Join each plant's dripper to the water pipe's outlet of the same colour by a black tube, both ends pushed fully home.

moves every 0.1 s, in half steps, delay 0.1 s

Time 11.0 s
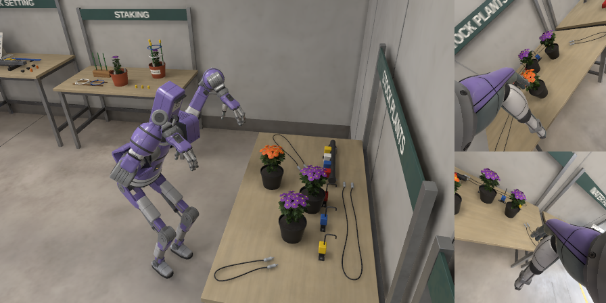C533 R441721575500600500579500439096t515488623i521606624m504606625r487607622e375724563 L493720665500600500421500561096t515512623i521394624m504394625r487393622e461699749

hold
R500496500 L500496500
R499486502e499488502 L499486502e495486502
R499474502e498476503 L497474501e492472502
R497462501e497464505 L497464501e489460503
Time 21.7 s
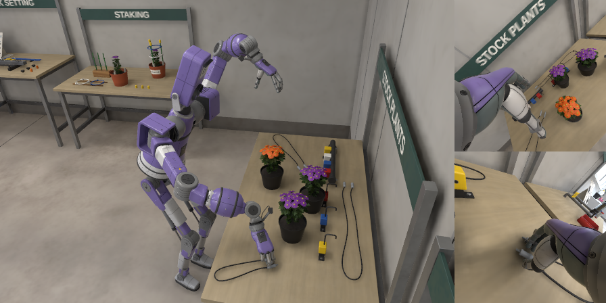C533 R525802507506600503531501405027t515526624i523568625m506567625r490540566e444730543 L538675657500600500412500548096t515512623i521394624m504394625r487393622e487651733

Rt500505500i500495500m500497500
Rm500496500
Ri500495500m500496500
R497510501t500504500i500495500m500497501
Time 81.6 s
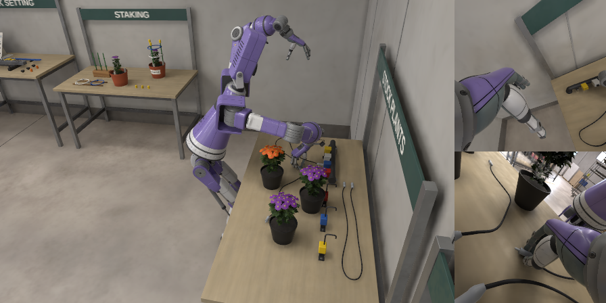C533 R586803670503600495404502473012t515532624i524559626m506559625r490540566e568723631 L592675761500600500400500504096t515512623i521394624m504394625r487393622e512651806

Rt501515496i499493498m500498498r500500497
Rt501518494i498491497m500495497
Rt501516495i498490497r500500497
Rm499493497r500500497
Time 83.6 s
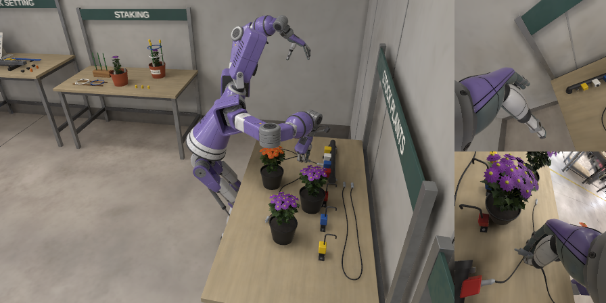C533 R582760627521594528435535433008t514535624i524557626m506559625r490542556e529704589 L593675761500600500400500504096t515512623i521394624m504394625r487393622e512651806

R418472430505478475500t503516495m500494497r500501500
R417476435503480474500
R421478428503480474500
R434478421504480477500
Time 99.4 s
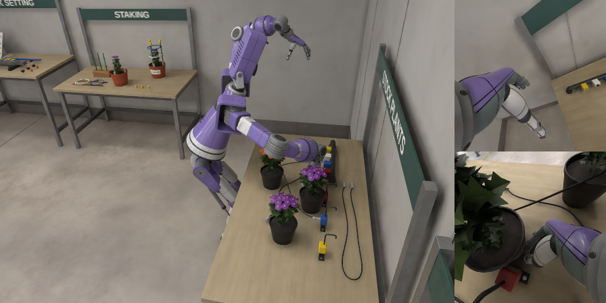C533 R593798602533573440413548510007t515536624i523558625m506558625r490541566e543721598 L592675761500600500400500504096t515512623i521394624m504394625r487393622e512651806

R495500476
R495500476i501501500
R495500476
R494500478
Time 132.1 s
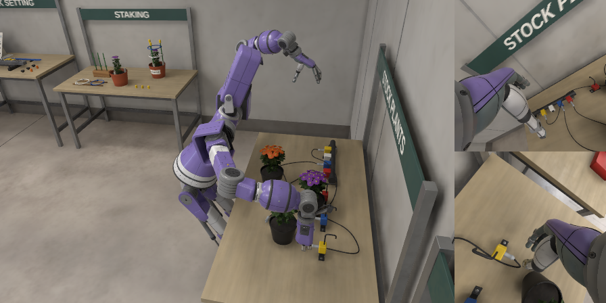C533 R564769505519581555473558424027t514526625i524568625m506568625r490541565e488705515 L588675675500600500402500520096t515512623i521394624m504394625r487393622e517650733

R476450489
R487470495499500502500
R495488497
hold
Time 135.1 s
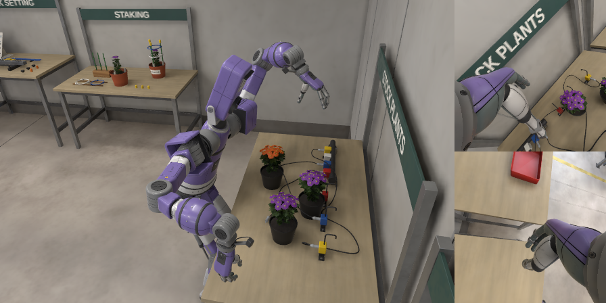C533 R493760460536582544446557438027t514526625i524568625m506568625r490541566e428704498 L583675610500600500416500554096t515512623i522395624m505394625r487423620e537650690

Lr503538450
hold
hold
Lr500500494
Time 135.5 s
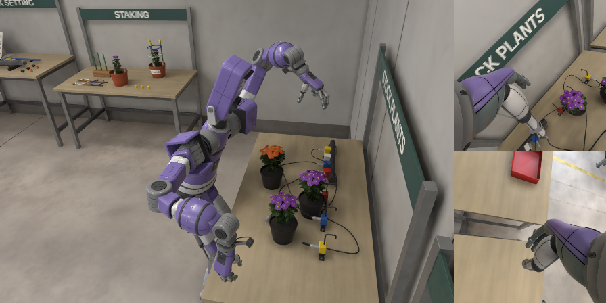C533 R493760460536582544446557438027t514526625i524568625m506568625r490541566e428704498 L582675610500600500416500554096t515512623i523394624m506394625r490461570e537650690

Lr500499496
L502500505499498502500
L505500516496496503500
L509502528494492503500
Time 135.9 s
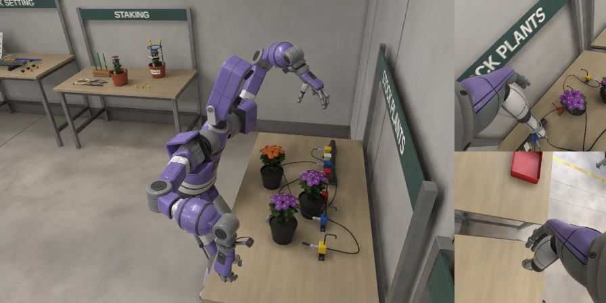C533 R493760460536582544446557438027t514526625i524568625m506568625r490541566e428704498 L583675611499600499415500553096t515512623i523394624m506394625r490460566e537651691

L513504542492488507500
L515508554490482510500e490522538
L515512566486480513500e487530548
L515518571485480514500e490540554
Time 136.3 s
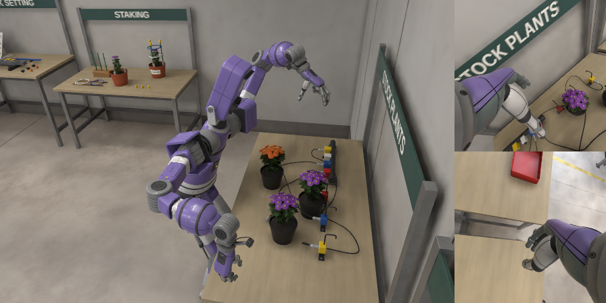C533 R493760460536582544446557438027t514526625i524568625m506568625r490541566e428704498 L585676620494599492411499545096t515512623i523394624m506394625r490460566e536655697

L515528575480478519500e497554558
L513538574478478522500e499564559
L509550569478480527500e503574557
L505560556476482530500e508582551
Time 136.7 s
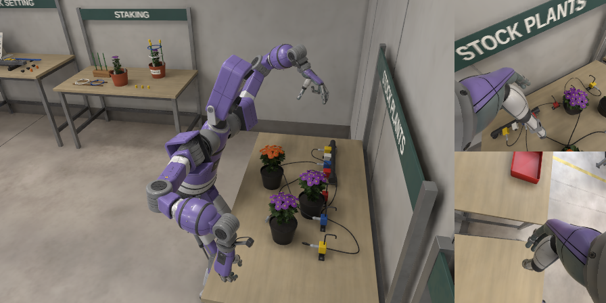C533 R493760460536582544446557438027t514526625i524568625m506568625r490541566e428704498 L588684637481594472405489530096t515512623i523394624m506394625r490460566e535670712

L500570541476486535500e518592542
L493576521477492537500e526598531
L488578498478500538500e534600517
L479578472480506539500e546602501
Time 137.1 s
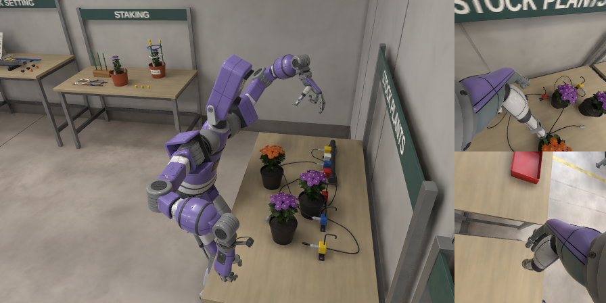C533 R493760460536582544446557438027t514526625i524568625m506568625r490541566e428704498 L585699641460579454409469527096t515512623i523394624m506394625r490460566e540691719

L469574448483514539500e557600484
L464564429488518534500e564592465
L467550420492518526500e567576451
L468538406495520520500e569558438
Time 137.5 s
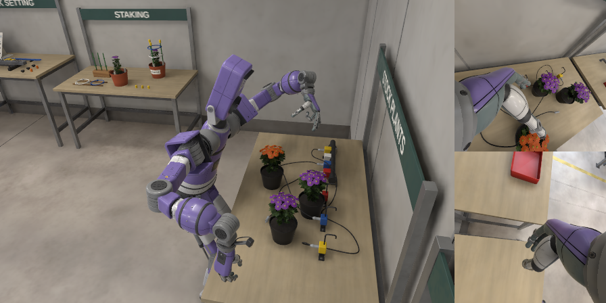C533 R493760460536582544446557438027t514526625i524568625m506568625r490541566e428704498 L579710629439563452421453539096t515512623i523394624m506394625r490460566e550706716

L466526398499520513500e568536428
L457518393502522508500e568520417
L447512394507522504500e563502414
L439510397513522498500e558486409
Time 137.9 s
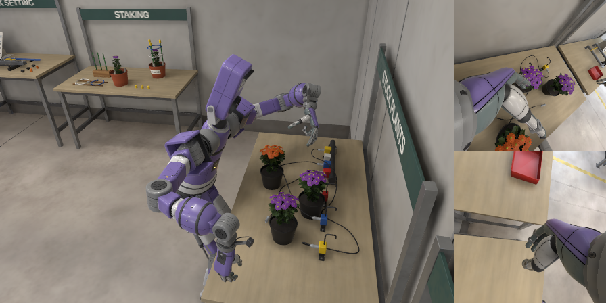C533 R493760460536582544446557438027t514526625i524568625m506568625r490541566e428704498 L569716605426557466434445552096t515512623i523394624m506394625r490460566e568715695

L434508405517522491500e549470408
L432506413517520487500e540454405
L432510425520518481500e530444411
L437514437522516478500e519434417
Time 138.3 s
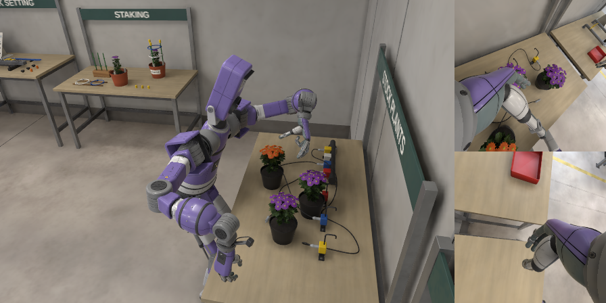C533 R493760460536582544446557438027t514526625i524568625m506568625r490541566e428704498 L554718587427567486437444554096t515512623i523394624m506394625r490460566e577706675

L443516450523512476500e509430423
L452518459522508473500e502430428
L460518468520506472500e493432439
L470518476517504473500e488436445
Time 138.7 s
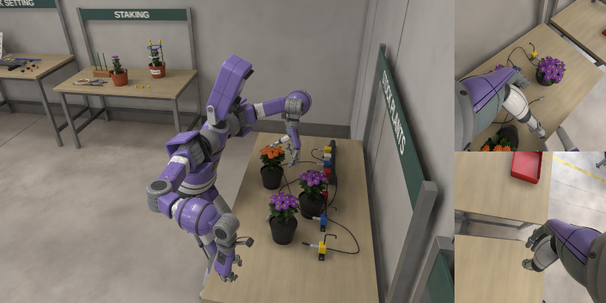C533 R493760460536582544446557438027t514526625i524568625m506568625r490541566e428704498 L545722580439579501432447550096t515512623i523394624m506394625r490460566e578695663

L478518483517502473500e482436451
L485516489515502474500e480442459
L491514492513500477500e480452466
L496510495511500481500e481458473
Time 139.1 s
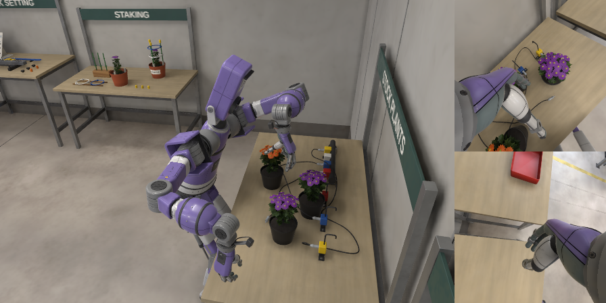C533 R493760460536582544446557438027t514526625i524568625m506568625r490541566e428704498 L541726577457589513422456545096t515512623i523394624m506394625r490460566e574680650

L499508497509500484500e484468479
L500506500505500487500e487476486
L500504500502498492500
hold
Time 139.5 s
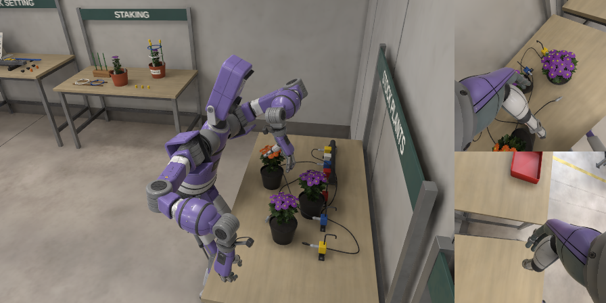C533 R493760460536582544446557438027t514526625i524568625m506568625r490541566e428704498 L542728576465592517418461542096t515512623i523394624m506394625r490460566e571674647

hold
hold
L499518502501500498500t500496501i500507501m500504500
L496540503500498496500t500491501i500513501m500509500
L492564502498496492500t500489501i501514501m500512500
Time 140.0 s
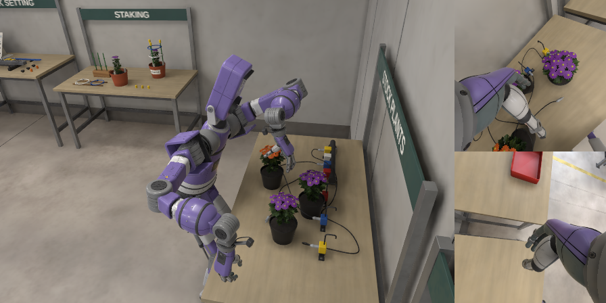C533 R493760460536582544446557438027t514526625i524568625m506568625r490541566e428704498 L542730577466592518417462542096t515510624i523399625m506396625r490460566e571675646

L488580500497494489500t500487500i501512500m500512500e506516481
L485588498496494486500t500488500i500511500m500512500
L481592496496496486500t500487500i500511500m500512500
L480596498493498487500t500486500i500511500m500512500
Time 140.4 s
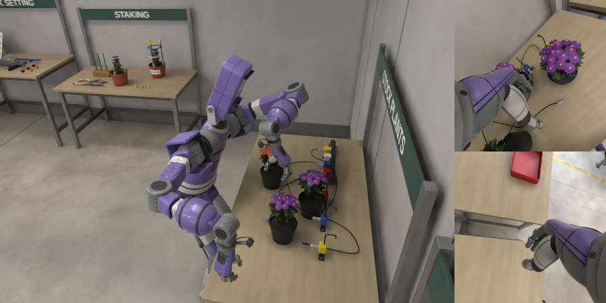C533 R493760460536582544446557438027t514526625i524568625m506568625r490541566e428704498 L539748576474595514413470539066t515494624i524416626m506412625r490460566e572680639

L482598499490498485500t500488500i500512500m500512500
L480592498488500484500t500490500i500512500m500512500e497540443
L474592497487502483500t500491500i500506500m500511500e493544434
L474588492484506484500t500496500i500504500m500505500
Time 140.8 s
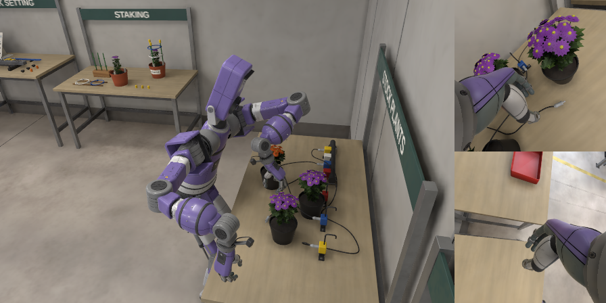C533 R493760460536582544446557438027t514526625i524568625m506568625r490541566e428704498 L536766576483598509410481540040t515481624i524428626m506425625r490460566e573687631

L476576489484506484500t500497500m500504500e493572443
L481558489486506488500t500501500m500501500e495576460
L485540494489504491500t500493499i499504499m500505499r500500499e501570482
L494520499t500498500i500500499m501500500r500501500e502542497
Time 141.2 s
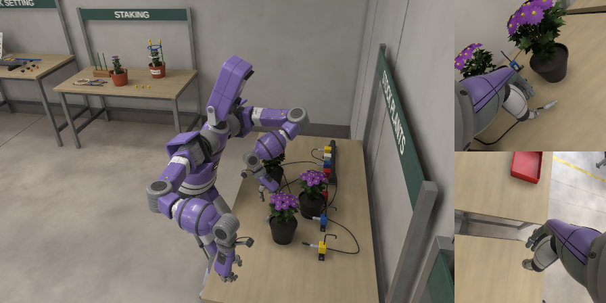C533 R493760460536582544446557438027t514526625i524568625m506568625r490541566e428704498 L531782573493600499411495545030t515477624i524432626m506432625r490460566e571701619

L497508501t500495499i500502499m500502499r500500499
Lt500501500i500498500m500498500r500500501
hold
L501504498i500498501
